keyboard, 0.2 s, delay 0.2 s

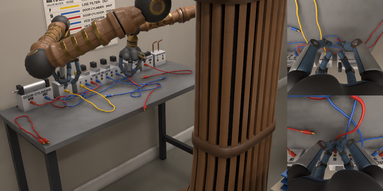R -113 716 1980, -13 98 14, -99 -14 4, 1, tips 0 -9 180, 14 2 180, 3 12 174, -11 0 175. L -402 617 1639, -3 100 3, -4 3 -100, 33, tips 0 26 179, 26 0 179, 0 -27 179, -27 0 179. Base. Camera 766, -2 40 92, 100 4 0

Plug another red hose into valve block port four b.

R> a4 r2 w5 k2 l2 x1
